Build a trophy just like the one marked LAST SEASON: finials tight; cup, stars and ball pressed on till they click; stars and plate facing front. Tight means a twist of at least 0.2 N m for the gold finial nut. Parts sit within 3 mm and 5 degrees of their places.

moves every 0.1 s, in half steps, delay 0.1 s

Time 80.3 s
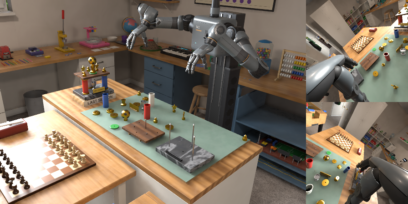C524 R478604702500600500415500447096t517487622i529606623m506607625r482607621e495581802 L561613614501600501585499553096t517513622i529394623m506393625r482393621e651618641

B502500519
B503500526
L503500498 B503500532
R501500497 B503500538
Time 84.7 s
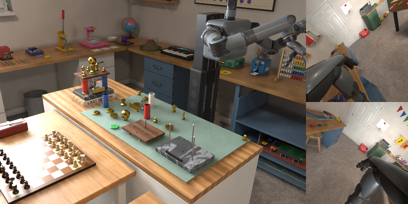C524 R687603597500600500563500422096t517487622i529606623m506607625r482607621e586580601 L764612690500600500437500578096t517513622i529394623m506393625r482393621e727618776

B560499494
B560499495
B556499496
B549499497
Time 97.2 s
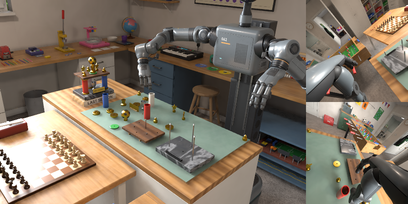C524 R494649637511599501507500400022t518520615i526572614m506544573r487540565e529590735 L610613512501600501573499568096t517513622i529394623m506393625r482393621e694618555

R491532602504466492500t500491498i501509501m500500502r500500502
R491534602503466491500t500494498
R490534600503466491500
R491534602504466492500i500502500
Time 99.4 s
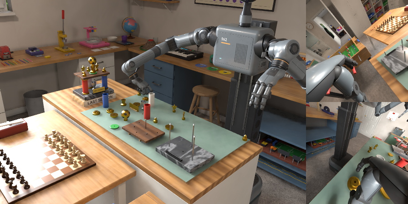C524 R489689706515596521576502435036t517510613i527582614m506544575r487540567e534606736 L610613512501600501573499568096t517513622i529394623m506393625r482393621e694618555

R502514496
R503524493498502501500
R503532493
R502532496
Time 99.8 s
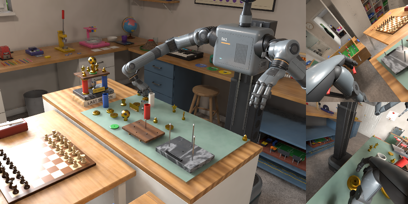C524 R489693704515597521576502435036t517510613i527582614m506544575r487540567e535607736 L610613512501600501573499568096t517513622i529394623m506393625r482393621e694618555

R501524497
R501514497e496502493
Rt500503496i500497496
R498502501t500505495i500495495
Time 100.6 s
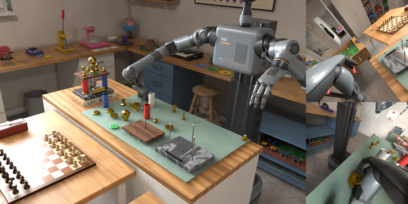C524 R490699704515597521576502435027t517517608i527576609m506544575r487540567e534611733 L610613512501600501573499568096t517513622i529394623m506393625r482393621e694618556

Rt500501500i500499500
Rt500504499i500497499m500500498r500500498
Rm500500497r500500497
Rt500505499i500496499m500500497r500500497
R500498500m500500497r500500497
R500494500m500500497r500500497
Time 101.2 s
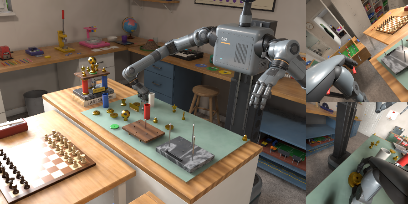C524 R490699704515597521576502435025t517518608i527575609m506544572r487540564e534611733 L610613512501600501573499568096t517513622i529394623m506393625r482393621e694618556

R500488500m500500497r500501498
R502478499
R504462492500502500500t501505499i500494499m500500497r500501498
R508446483
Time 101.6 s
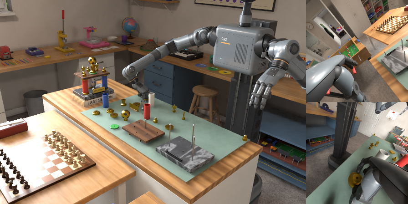C524 R490696704515597521576502435024t517518608i527575609m506544569r487541561e534609734 L610613512501600501573499568096t517513622i529394623m506393625r482393621e694618556

R512432471499502498500t501507499i499493498m500500497r500501497
R516426458499504498500
R523430444500506500500
R527438432500506500500m500501498r500501498
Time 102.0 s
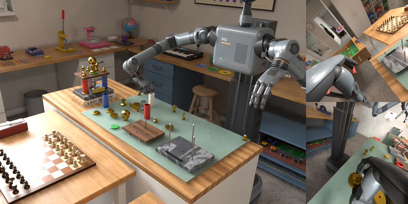C524 R492680696515597520574502433024t517518608i526574609m506544565r487542558e535599740 L610613512501600501573499568096t517513622i529394623m506393625r482393621e694618556

R531452420499508498500e493480500
R535466412501510497500
R535478407499510498500
R535484405497510499500
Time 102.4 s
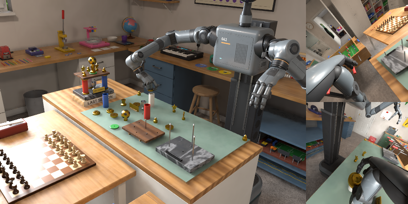C524 R499671680517597520570503429025t517518608i526574609m506545564r486543556e534597740 L611613512501600501573499568096t517513622i529394623m506393625r482393621e694618555

R538488405500510500500
R538490405500510500500
R537488404497508499500
R537488404497508499500
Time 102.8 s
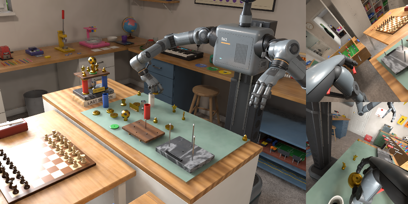C524 R507667659518597519565503424025t517518608i526574609m506545564r486543556e531602735 L610612512501600501573499568096t517513622i529394623m506393625r482393621e694618555

R537488404500510500500
R537488404500510500500
R537488404498510501500
R535488405498510501500
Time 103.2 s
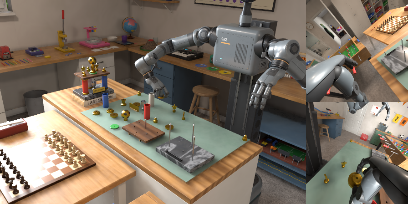C524 R515665637520596518560502420025t517518608i526574609m506545564r486543556e527609725 L610613512501600501573499568096t517513622i529394623m506393625r482393621e694618555

R536488406498510501500
R538488405498510501500
R537488404498510501500
R537488404498510501500e487516430
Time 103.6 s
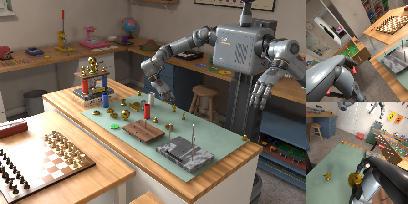C524 R523662616521596516554503416025t517518608i526574609m506545564r486543556e524615712 L610613512501600501573499568096t517513622i529394623m506393625r482393621e694618555

R535488405498510501500
R535488405497510499500
R537488404497510499500
R536488406498508501500
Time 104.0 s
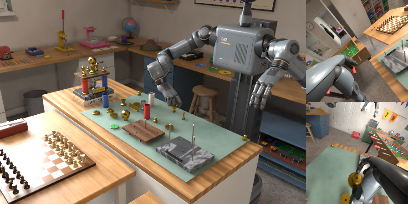C524 R531659594522596514548502412025t517518608i526574609m506545564r486543556e522619695 L610613512501600501573499568096t517513622i529394623m506393625r482393621e694618555

R535488405498508501500
R537490404498510501500
R537490404498510501500
R535488405498510501500
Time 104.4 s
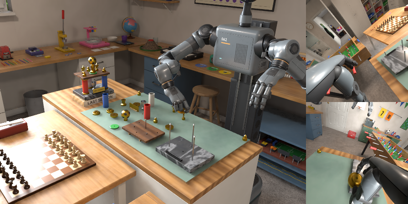C524 R540656573523596513542503409025t517518608i526574609m506545564r486543556e523620676 L610613512501600501573499568096t517513622i529394623m506393625r482393621e694618555

R533490409498510501500
R531496417500510500500
R525502433
R517506453498504501500
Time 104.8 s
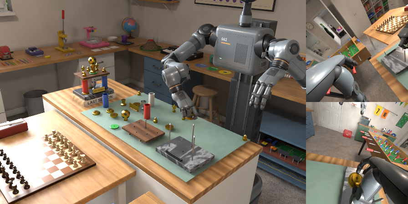C524 R548654552524596512535503407025t517518608i526574609m506545564r486543556e528617658 L610613512501600501573499568096t517513622i529394623m506393625r482393621e694618555

R508506476
R502502492497502499500
R499502498
Rt502507498
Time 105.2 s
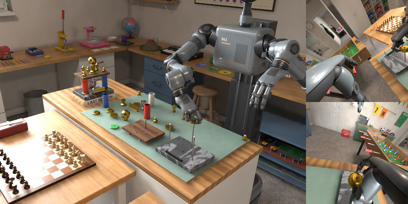C524 R550655545524596511534503406025t517518608i526574609m506545564r486543556e530616652 L611613512501600501573499568096t517513622i529394623m506393625r482393621e694618555

hold
hold
hold
Rt502505499i499495498
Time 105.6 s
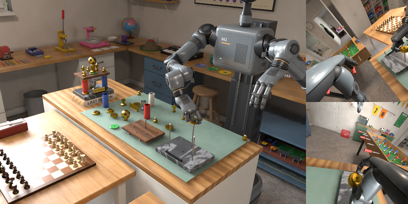C524 R550656545524597511534502406025t517518608i526575609m506545564r486543556e531617652 L610613512501600501573499568096t517513622i529394623m506393625r482393621e694618555

Rt502503499i500496498m500500501r500499501
Rm500499502r500499502
Rt501504499
R498504501501500497500t501505499i500495499
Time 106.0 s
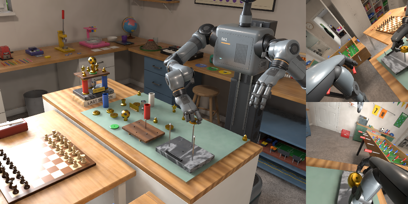C524 R550656545524597511534502406025t518518608i526574609m506544565r487542558e531617652 L610613512501600501573499568096t517513622i529394623m506393625r482393621e694618555

R499508503t501506499
R501512502499500496500i500494498m500501499r500500499
R500514500t501507499r500501499
R500514500i499493498m500501498
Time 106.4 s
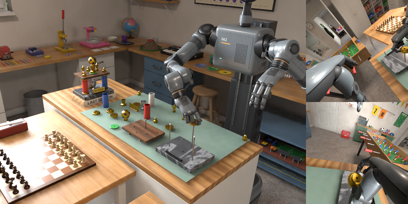C524 R550658546526596511534502406025t518518608i526574609m506545565r487542558e531617652 L610613512501600501573499568096t517513622i529394623m506393625r482393621e694618555

R500512500r500501499
R500510500r500500499
hold
hold
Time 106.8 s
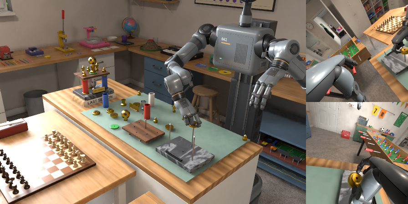C524 R550660546526596511534501406025t518518608i526574609m506545563r486543557e532618652 L610613512501600501573499568096t517513622i529394623m506393625r482393621e694618555

hold
R500512500i500494498
R500526500t501504499i500496499
R501548502m500499502r500499502
R498564501
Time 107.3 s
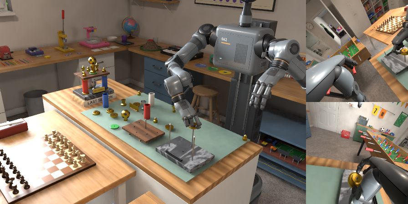C524 R550663545526596511534501406025t518518608i526574609m506545563r486543556e532619652 L610613512501600501573499568096t517513622i529394623m506393625r482393621e694618555

R500574500t501505499i500495498
R500576500
R501572502t500506499i499494498m500501499r500501499
R498564501i499493498
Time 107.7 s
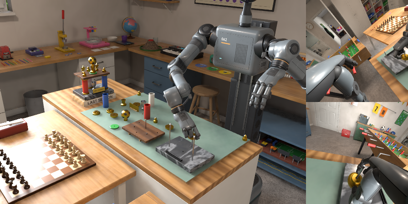C524 R550678545527596511534502406025t518518608i526574609m506544565r487542558e537623651 L610613512501600501573499568096t517513622i529394623m506393625r482393621e694618555

R498550501t500507498
R500534500t501507498m500500499r500500499
R500518500500502500500
hold
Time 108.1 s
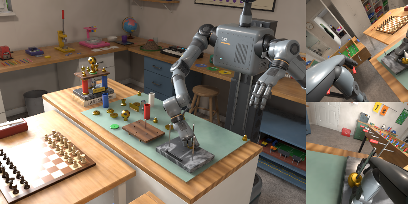C524 R550690545526596511534502406025t517519608i527575609m506545564r486543557e541625649 L611613512501600501573499568096t517513622i529394623m506393625r482393621e694618555

hold
Rt501505499i499494498
Rt501502500i500498500
R500496500t500499500i500501500
R500494500t500498500i500502500
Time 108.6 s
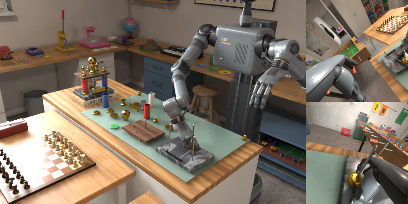C524 R550690545527596511533502406025t517518608i527575609m506545564r486543557e541625649 L611613512501600501573499568096t517513622i529394623m506393625r482393621e694618555

R500490500t500497500i500503500
Rt500494504i501506504m500499504r500499504
R498494501t500494505i500507506m500500506r500499505
Rm500500506r500499505e493494500
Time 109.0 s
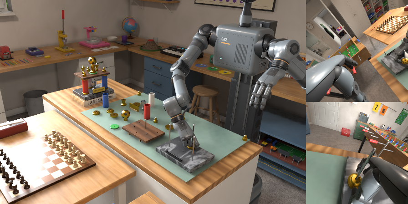C524 R550689545527596511533502406032t517514610i527580612m506544566r487542559e540625649 L610613512501600501573499568096t517513622i529394623m506393625r482393621e694618555

R500498500t500497503m500500506r500499505
Ri500500501m500499505r500499505
Rm500499504
Rt500501499i500499499
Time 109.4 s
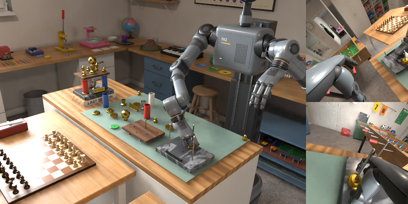C524 R550688545527596511533502406037t517510614i527583616m506544573r487541565e539624649 L610613512501600501573499568096t517513622i529394623m506393625r482393621e694618555

R501490502m500500501
R500476500i500499499
R500452500
R500430500
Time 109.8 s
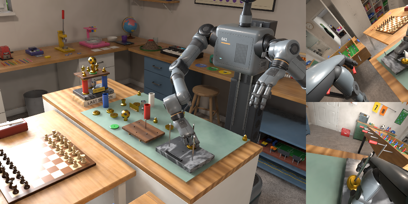C524 R550685545527596511533502406035t517511613i527582615m506544575r487541566e539624650 L610613512501600501573499568096t517513622i529394623m506393625r482393621e694618555

R498412501
R497402502
R492408510500506500500
R483422518500512500500
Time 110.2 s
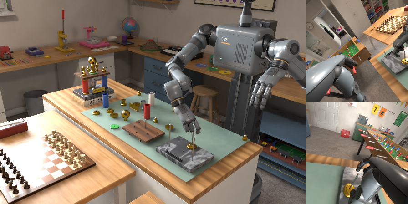C524 R550665546526596510532501405035t517511613i527582615m506544575r487541566e533620652 L611613512501600501573499568096t517513622i529394623m506393625r482393621e694618555

R469446530502520499500
R457470540502526499500
R449492550500532500500
R446504553500534500500e482512574
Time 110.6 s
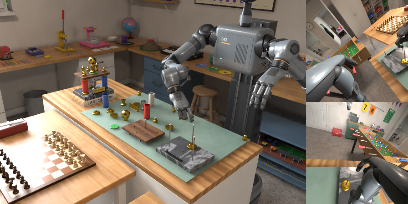C524 R541655555528596504512501401035t517511613i527582615m506544575r487541566e526621666 L610613512501600501573499568096t517513622i529394623m506393625r482393621e694618555

R444512554502536499500
R446514553500536500500
R447514554500536500500
R446514553500536500500
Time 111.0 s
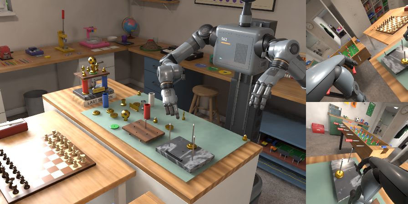C524 R530657565528596497487501401035t517511613i527582615m506544575r487541566e525623678 L610613512501600501573499568096t517513622i529394623m506393625r482393621e694618556

R444514554501536502500
R446514555501536502500
R447514554500536500500
R448514551500536500500
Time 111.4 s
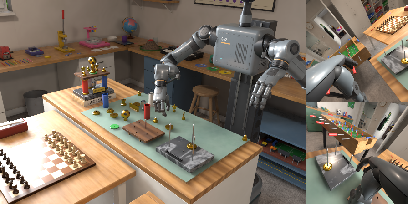C524 R517660576527596490460501408035t517511613i527582615m506544575r487541566e526626692 L610613512501600501573499568096t517513622i529394623m506393625r482393621e694618556

R446512553502536499500
R446514553503536501500
R446514553501536502500
R446512553500536500500
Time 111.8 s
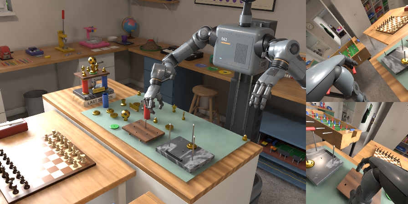C524 R505663588523596483436502423035t517511613i527582615m506544575r487541566e530628702 L610613512501600501573499568096t517513622i529394623m506393625r482393621e694618556

R446512553500536500500
R446514553501536502500
R448514551501536502500
R448514551501536502500
